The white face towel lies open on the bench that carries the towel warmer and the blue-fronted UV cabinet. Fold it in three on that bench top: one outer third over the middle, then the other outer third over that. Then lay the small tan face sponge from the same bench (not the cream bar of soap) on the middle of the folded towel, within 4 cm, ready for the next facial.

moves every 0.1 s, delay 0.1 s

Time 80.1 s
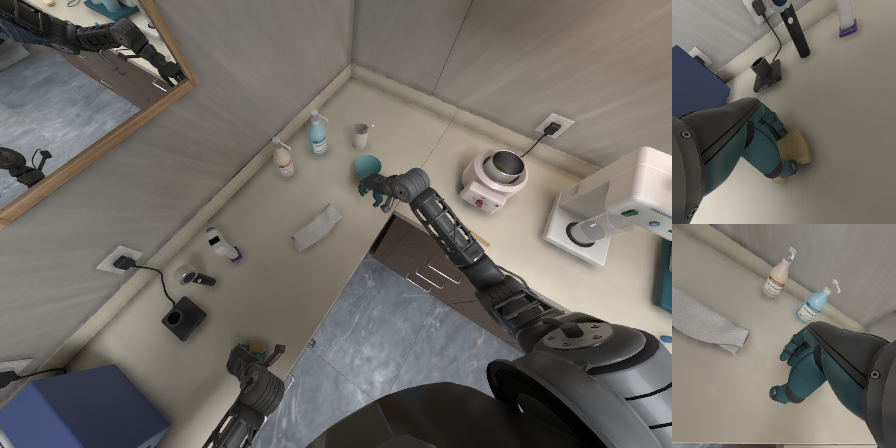C567 R527670349500600500436500577045t515517625i521576625m504577625r488577622e597634260 L433696226500600500595500469037t516480624i521430625m504427625r488430622e413620143

Lt499498500i500502500
Lt499498500
L501492502t499498500i500501500r500503499
L503478506
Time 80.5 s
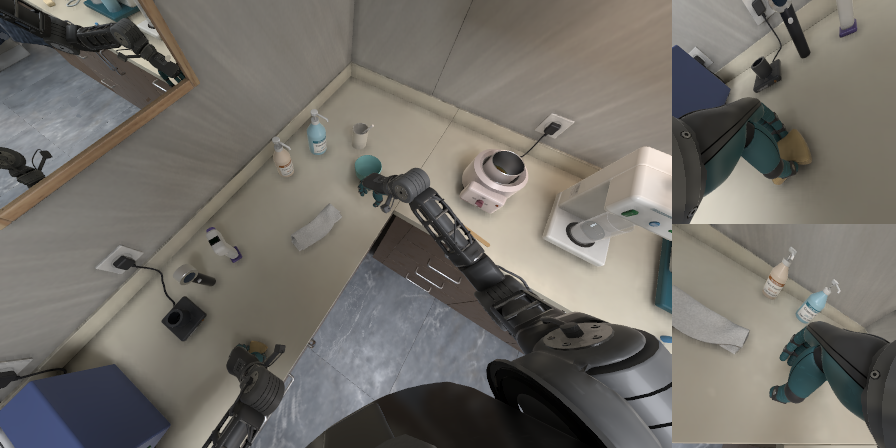C567 R527670349500600500436500577045t515517625i521576625m504577625r488577622e597634260 L433696226500600500595500469037t516482624i521430625m504430625r487433622e413620143

L507468515500501500500t500497500e499506508
L511465525500503500500r500502500e503514517
L516472536500505500500t500497500e510522526
L519484544500507501500e516527534
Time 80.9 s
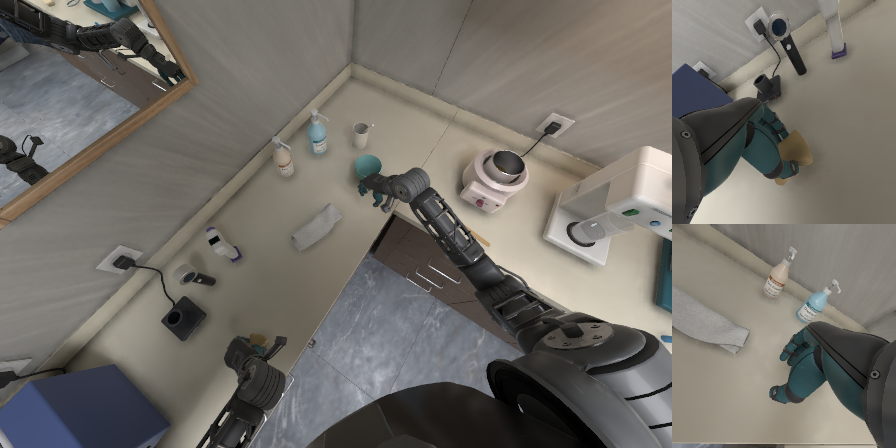C567 R527670349500600500436500577045t515517625i521576625m504577625r488577622e597634260 L437682234500600500594500467038t516483625i521430625m504430625r487434622e413622146

L522494549500509501500e519528540
L522498550500509500500e518525542
L521499550500509500500
L521500550500509500500
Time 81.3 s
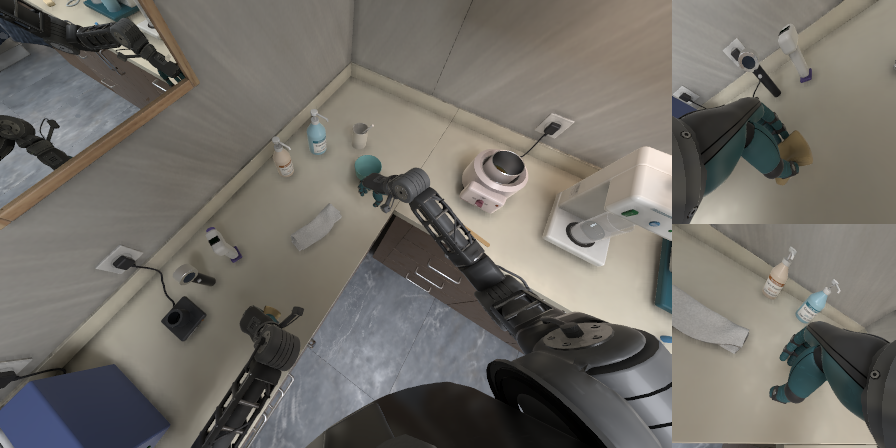C567 R527670349500600500436500577045t515517625i521576625m504577625r488577622e597634260 L446680254500600500590500456038t516483625i521430625m504430625r487435622e420634162

L522500550501510500500
L522500550501510499500
L522500549500509499500t499497499e514506544
L522500550500509500500
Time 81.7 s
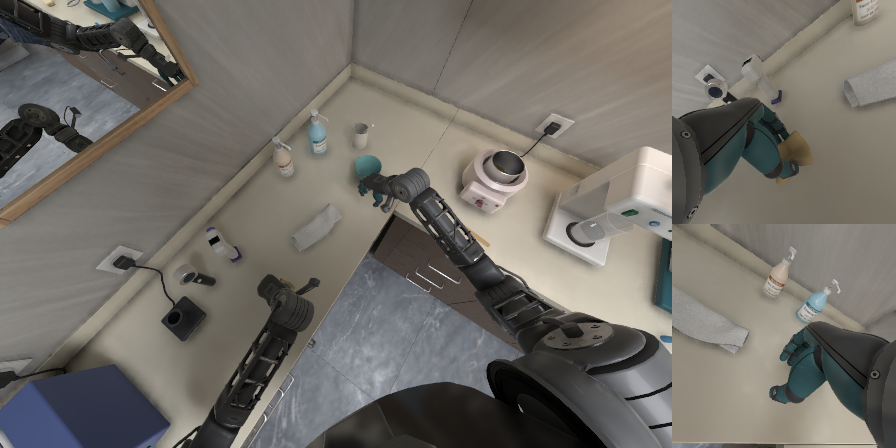C567 R527670349500600500436500577045t515517625i521576625m504577625r488577622e597634260 L455680275500600500583500444038t516483625i521430625m504430625r487435622e428640180

L522499550501509500500
L522499549501509500500
L522499549501510500500
L521500550500510500500
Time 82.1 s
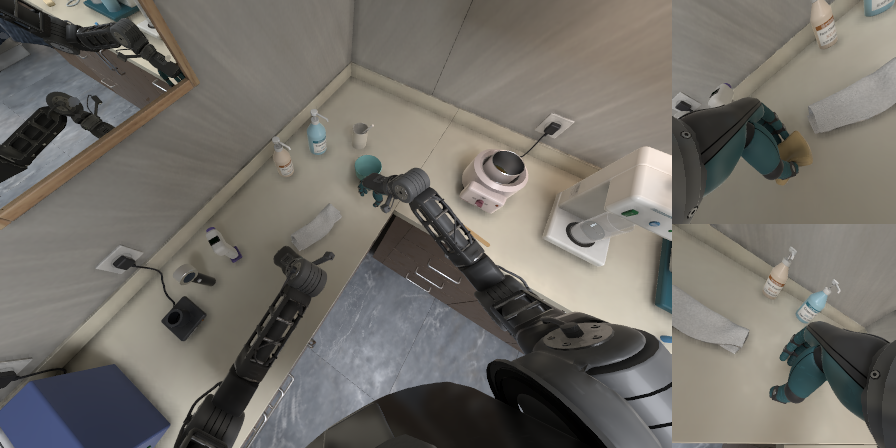C567 R527670349500600500436500577045t515517625i521576625m504577625r488577622e597634260 L464680296499600500574500433038t515483624i521430625m504430625r487435622e435641199

L521500550500509500500e515490542
L521499550501509499500e516487542
L521501548501509499500e515484540
L521504544500508500500e509478542
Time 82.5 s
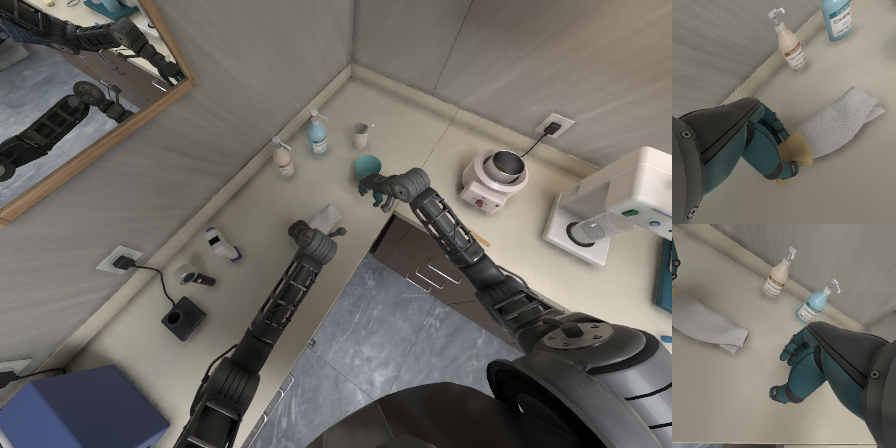C567 R527670349500600500436500577045t515517625i521576625m504577625r488577622e597634260 L473680317500600500565500424038t515483624i521430625m504430625r487435622e442636217

L517510536500507500500e501476540
L511517527e498478531
L505522516501502499500e499484521
L503520508e500489515
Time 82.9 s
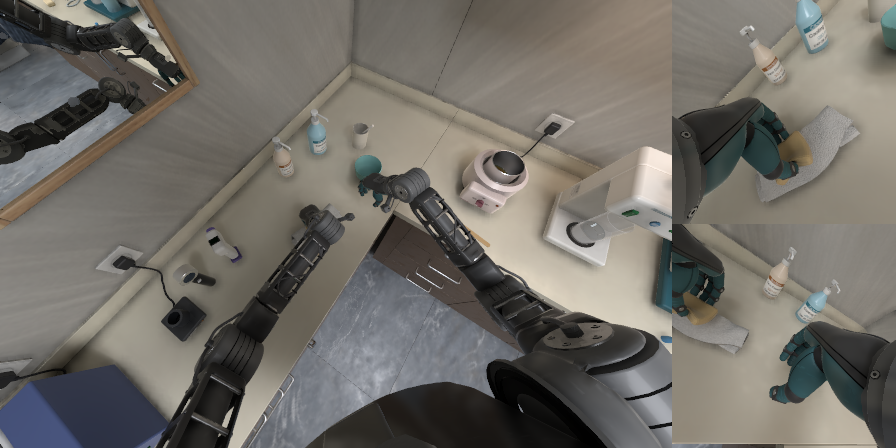C567 R527670349500600500436500577045t515517625i521576625m504577625r488577622e597634260 L479685331499600500558500419038t515483624i521430625m504430625r487435622e444627233

L501514504e499493508
hold
hold
L500500499
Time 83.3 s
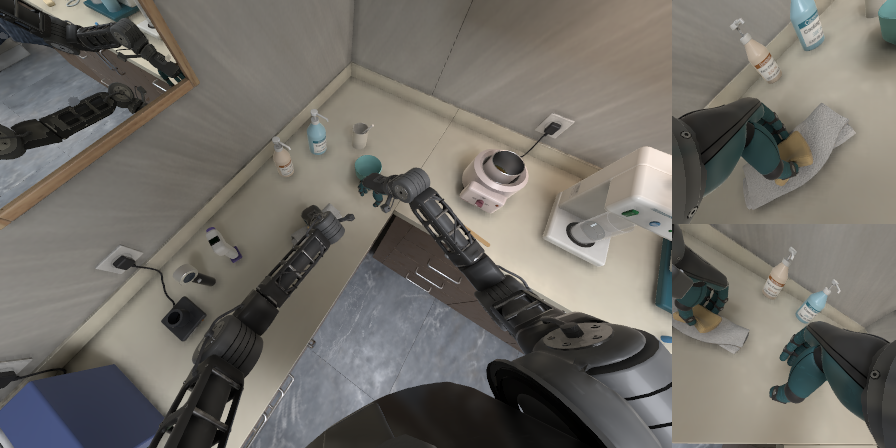C567 R527670349500600500436500577045t515517625i521576625m504577625r488577622e597634260 L480690333500600500558500418038t515483624i521430625m504430625r487435622e444624237

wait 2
Lt500497500i500501500
Lt500501501i500496501m500495501r500494501
Lt500509501i500486501m500485501r500486501
Lt500514500i500480500m500481500r500475500
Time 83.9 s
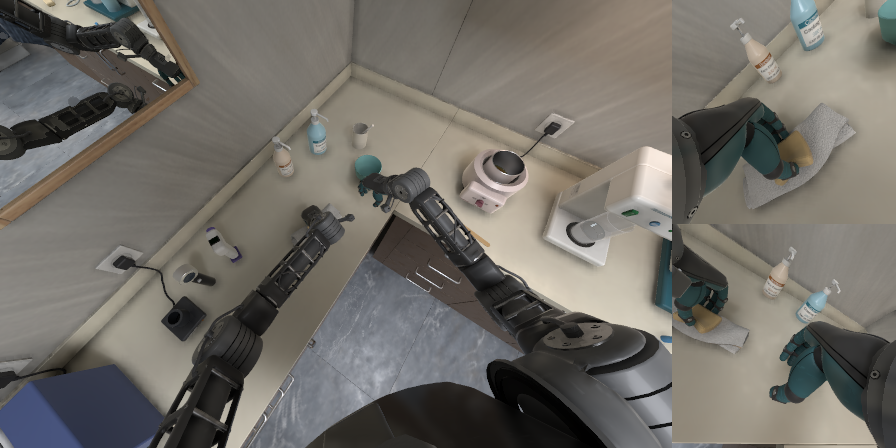C567 R527670349500600500436500577045t515517625i521576625m504577625r488577622e597634260 L480690333500600500558500418044t515486625i521427626m504427626r487431623e444624237

Lt500513499i500482499m500483499r501478499
Li500490499
Lt500503499r500495499
Lm500499500
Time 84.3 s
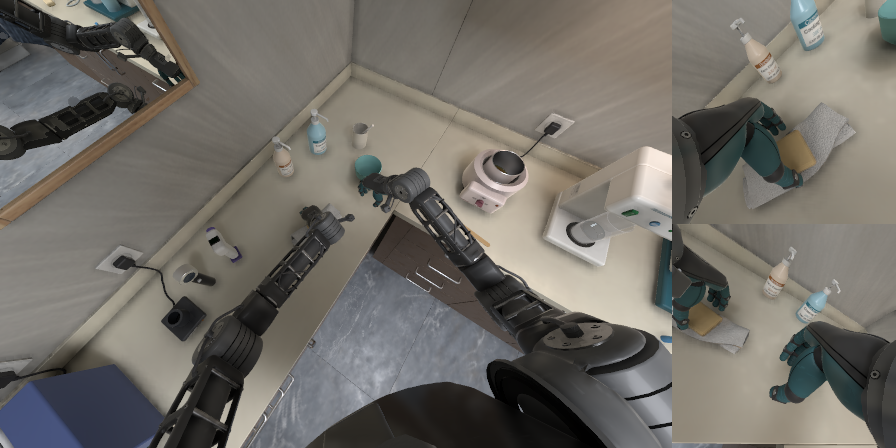C567 R527670349500600500436500577045t515517625i521576625m504577625r488577622e597634260 L480690333500600500558500418077t515499624i521408625m504408625r488407622e444624237

L500499500
L500491500e494495504
L499481500e486491508
L496469497e476487509
L493463491e472489505
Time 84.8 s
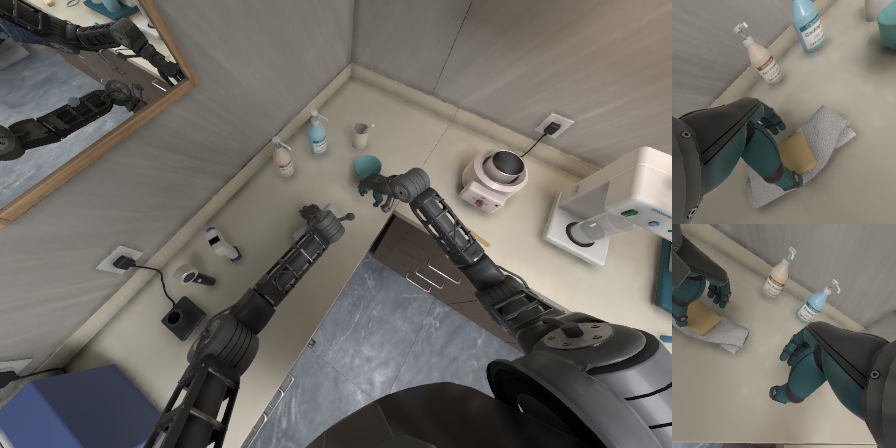C567 R527670349500600500436500577045t515517625i521576625m504577625r488577622e597634260 L480686333500600501558501418077t515499624i521407625m504407625r487407622e441622239

L485468480e466495493
L477477470499500500500
L472485464
L472488465e467508470
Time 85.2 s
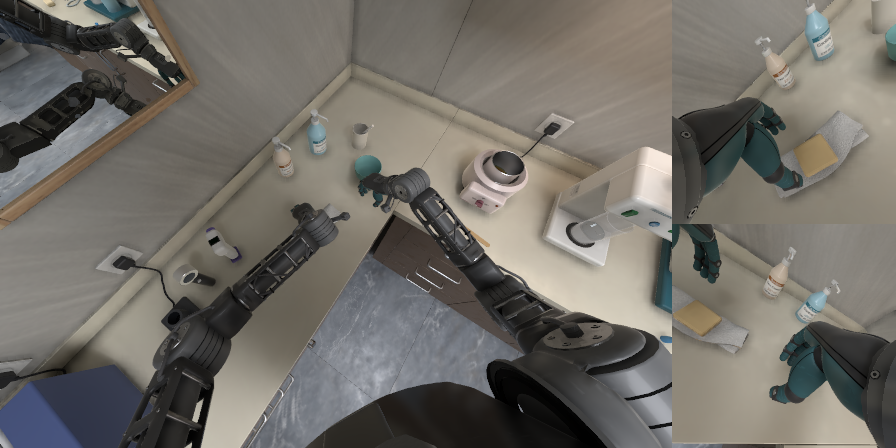C567 R527670349499600500436500577045t515517625i521576625m504577625r488577622e597634260 L474673325500600501558501418077t515499624i521407625m504407625r487407622e427620236

L474491468
L477492472
L481493477
L486495482
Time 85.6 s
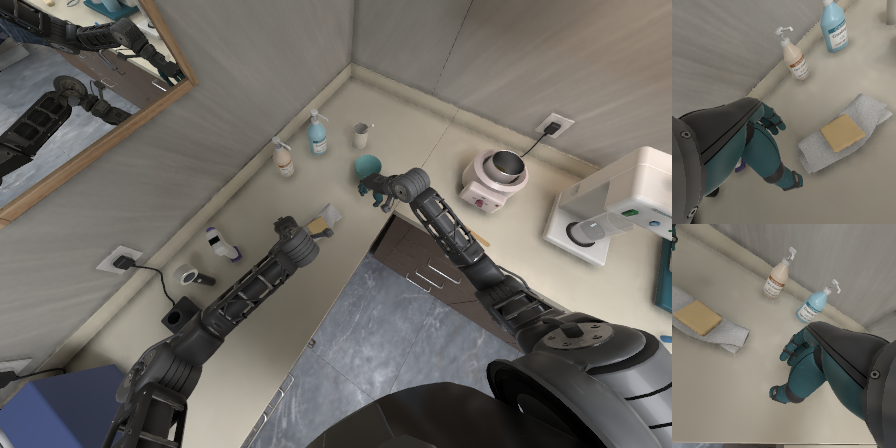C567 R527670349499600500436500577045t515517625i521576625m504577625r488577622e597634260 L463669312500600501558501418077t515499624i521407625m504407625r487407622e415622224

L492497490
L497499497
hold
hold
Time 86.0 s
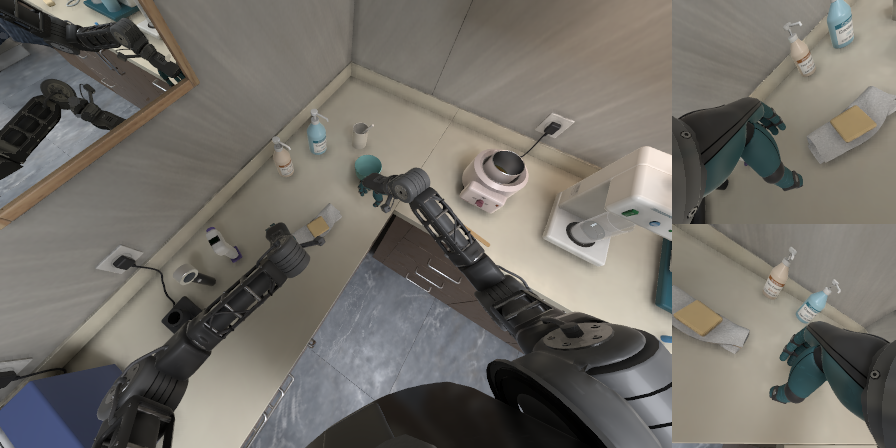C567 R527670349499600500436500577045t515517625i521576625m504577625r488577622e597634260 L459667307500600500558500418077t515499624i521407625m504407625r487407622e410622220

hold
L500500500
hold
hold
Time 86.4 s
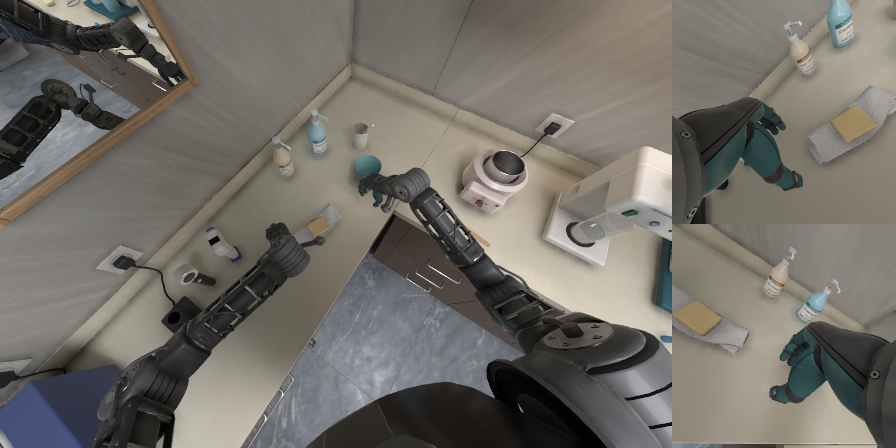C567 R527670349500600500436500577045t515517625i521576625m504577625r488577622e597634260 L459667307500600500558500418077t515499624i521407625m504407625r487407622e410622220

hold
hold
hold
hold
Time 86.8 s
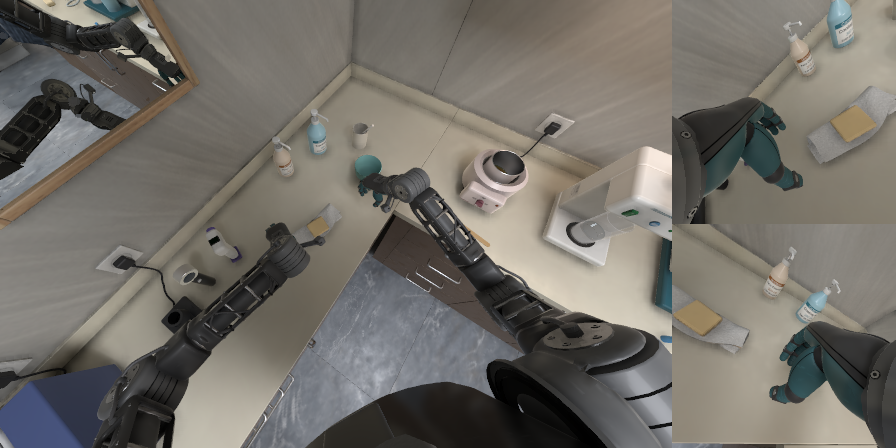C567 R527670349500600500436500577045t515517625i521576625m504577625r488577622e597634260 L459667307500600500558500418077t515499624i521407625m504407625r487407622e410622220

done
